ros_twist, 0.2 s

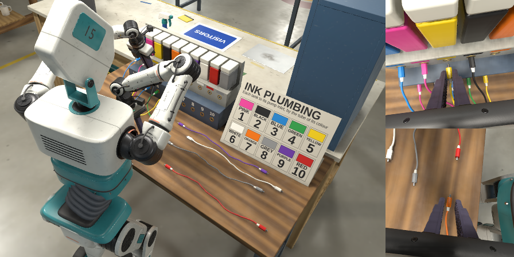R 255 -87 57, -9 -36 -93, -97 25 0, 24. L 628 75 161, 37 -10 -93, -24 -97 0, 13. Base. Camera -577 -657 1071, 67 27 -69, 40 -91 3

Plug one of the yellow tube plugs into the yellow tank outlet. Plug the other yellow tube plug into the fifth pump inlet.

right_twist: {linear: {x: 0.000, y: 0.000, z: 0.000}, angular: {x: 0.00, y: 0.00, z: 0.00}}
right_gripper: {position: 0.024}
left_twist: {linear: {x: 0.020, y: -0.002, z: -0.001}, angular: {x: 0.00, y: 0.00, z: 0.00}}
left_gripper: {position: 0.000}
cmd_vel: {linear: {x: 0.000, y: 0.000}, angular: {z: 0.00}}
